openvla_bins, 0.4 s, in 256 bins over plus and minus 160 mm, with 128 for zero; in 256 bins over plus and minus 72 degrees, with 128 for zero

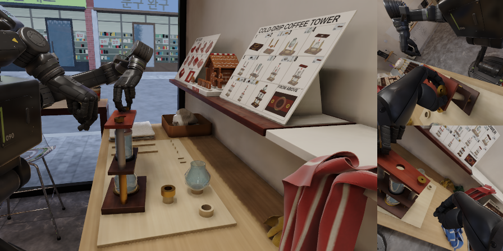R -272 4 659, -2 96 27, 99 -3 16, 0, tips 15 52 119, 24 48 125, 5 39 118, -10 43 56, -22 41 51. L -233 -67 921, 0 96 27, 38 -25 89, 23, tips 15 -27 124, 23 -65 125, 7 -64 125, -10 -42 56, -22 -41 51. Base. Camera 1281, 2 -96 -27

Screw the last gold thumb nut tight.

128 128 127 128 128 128 0 128 128 128 128 128 128 128 128 128 128 128 128 128 128 128 128 128 128 127 182 144 22 128 128 128 128 128 128 128 129 128 128 127 127 128 128 128 128 128 128
